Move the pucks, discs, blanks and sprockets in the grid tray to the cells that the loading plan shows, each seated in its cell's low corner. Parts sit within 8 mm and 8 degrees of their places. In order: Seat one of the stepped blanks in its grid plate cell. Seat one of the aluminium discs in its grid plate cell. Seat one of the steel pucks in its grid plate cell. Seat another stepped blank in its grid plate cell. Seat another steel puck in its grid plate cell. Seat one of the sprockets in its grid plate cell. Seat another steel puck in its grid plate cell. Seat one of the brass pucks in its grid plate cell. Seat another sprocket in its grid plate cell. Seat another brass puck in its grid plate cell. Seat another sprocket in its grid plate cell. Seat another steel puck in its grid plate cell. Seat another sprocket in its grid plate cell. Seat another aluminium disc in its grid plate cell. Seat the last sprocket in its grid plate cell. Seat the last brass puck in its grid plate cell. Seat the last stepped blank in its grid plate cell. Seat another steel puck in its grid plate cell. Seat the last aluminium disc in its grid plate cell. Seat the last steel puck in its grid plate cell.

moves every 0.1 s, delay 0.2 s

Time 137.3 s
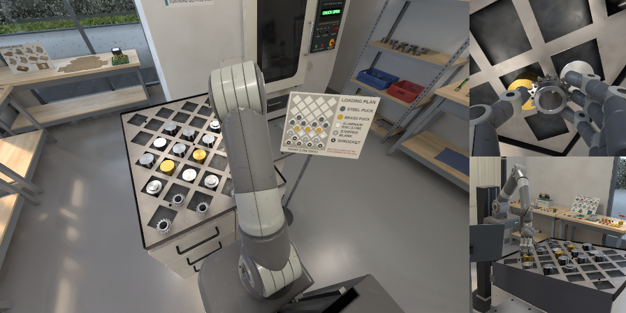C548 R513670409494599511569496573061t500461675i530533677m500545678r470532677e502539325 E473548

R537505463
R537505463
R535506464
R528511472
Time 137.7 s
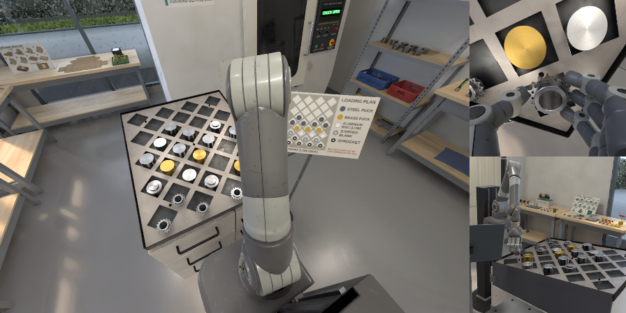C548 R529673393494599511569496573061t500461675i530533677m500545678r470532677e511534318 E473548

R518516482
R508522493
R501525500e499512521
R499524502
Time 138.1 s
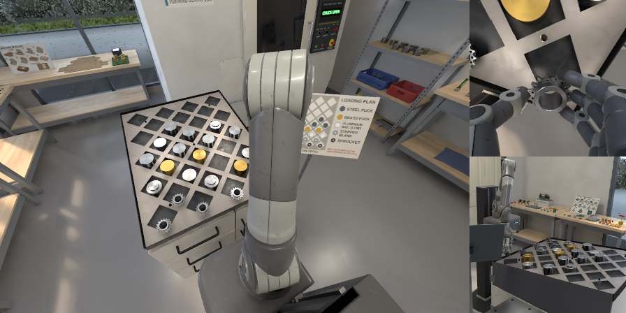C548 R540679382494599511569496573061t500461675i530533677m500545678r470532677e515535320 E473548

R499520501
R501514498
R503509496
R502506496
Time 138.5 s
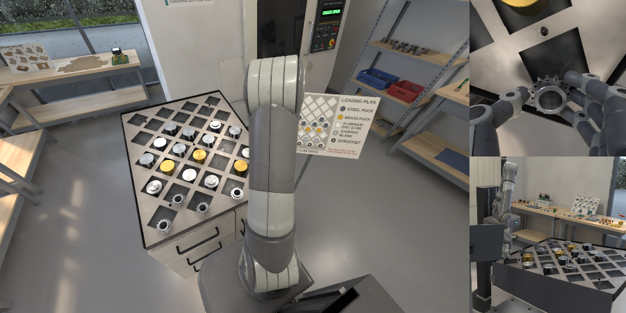C548 R539689382495599510568496573061t500461675i530533677m500545678r470532677e516539326 E473548

R501504497
hold
R500500499
hold
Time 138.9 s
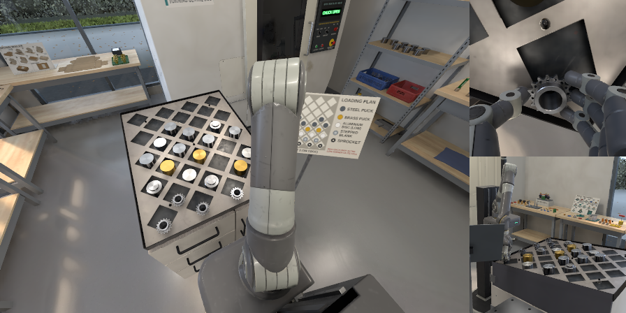C548 R540692381495599511569496573061t500461675i530533677m500545678r470532677e517540328 E473548

hold
Rt500514497i500494499m500487498r500495499
R500499500t500499500i500499500m500499500r500499500
Rt500499500i500501500m500501500r500501500
R500496499t500498500i500503500m500503500r500503500
R501484498t500498500i500504500m500504500r500504500
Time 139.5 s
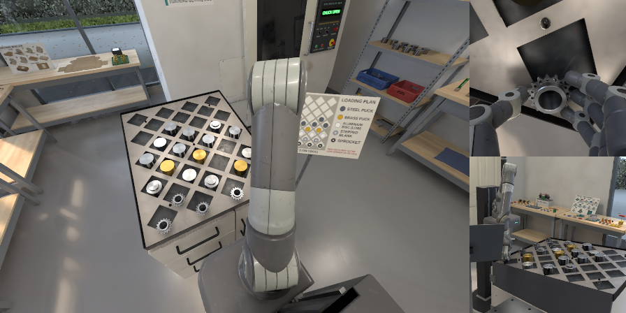C548 R540692381495599511569496573064t500458675i530533677m500546678r470532677e517540328 E473548

R500472498t500493500i500512500m500508500r500513500
R491472502500498500500t500484501i500520501m500515500r500520501
R481479509500497500500t500483501i500520501m500514500r500520501
R471486517500496499500t500488500i500513500m500507499
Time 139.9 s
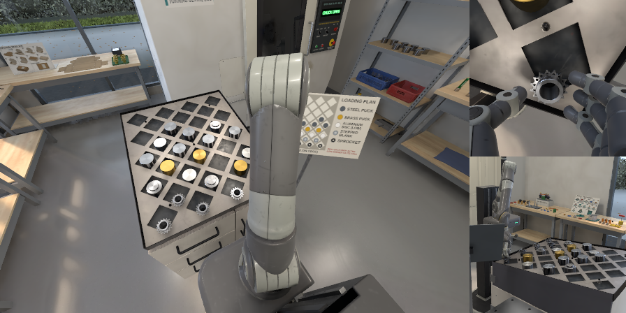C548 R539682381494599511568496573080t500452676i530545678m500555679r470545678e515535321 E473548

R464491521500495499500m500499500r500506500
R462494522500494499500r500503500
R462495522500494500500m500497500
R461495523500495500500t500499500
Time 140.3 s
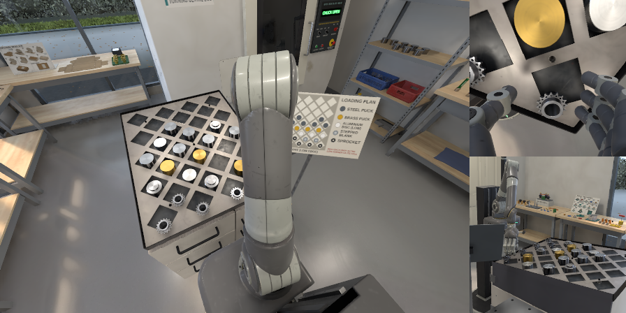C548 R525678389495599511562495578097t500440676i530558678m500560678r470558678e508535319 E473548

R462497522500495500500
R470502518500495500500
R480506512501497500500
R491505506501499500500
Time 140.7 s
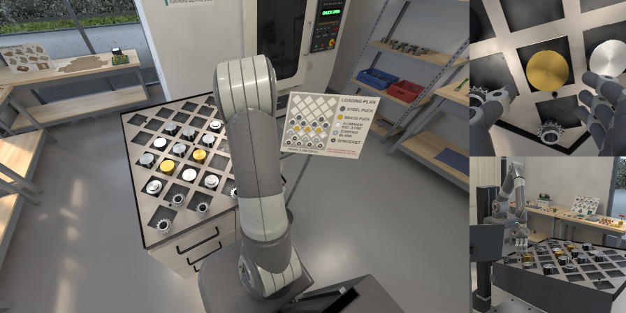C548 R509677399495599510556495583095t500440676i530558678m500558678r470558678e501538323 E473548

R497501502
hold
hold
R500513501t500504500i500496500m500496500r500496500
R498525503t500512500i500488500m500488500r500488500
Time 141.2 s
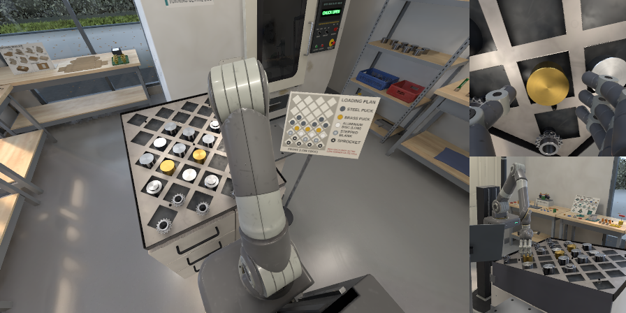C548 R506678400495599511555494583096t500440676i530558678m500558678r470558678e499539324 E473548

R498522504i500488500m500488500
R500512502i500488500m500488500r500488500
R500505499t500511500i500488500m500488500r500488500
Rt500499500i500488500m500493500r500488500
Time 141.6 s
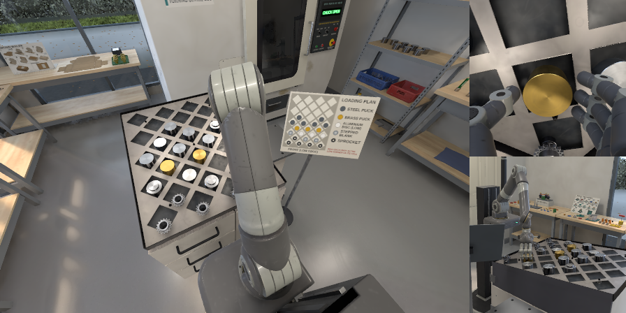C548 R506686401495599510555494583078t500448676i530549678m500549678r470549678e499543329 E473548

Rt500500499i500494500m500499500r500493500
Rt500511498i500498499m500494499r500498499
Rt500523496i500495498m500488498r500495498
R500499500t500531493i500490497m500483497r500490497
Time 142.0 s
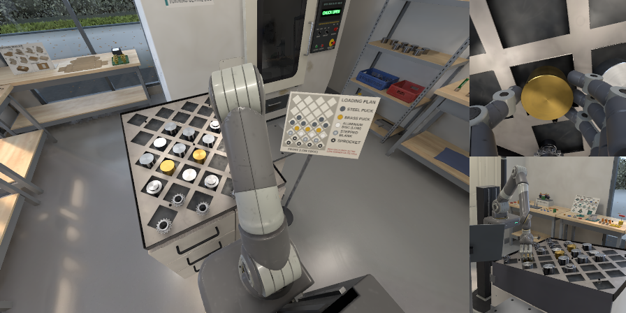C548 R506687401495599511555494583072t500450676i530536678m500546678r470536678e498544330 E473548

Rm500481497
R501496501t500530493i500488498m500477496r500487497
R501494501
R501487501
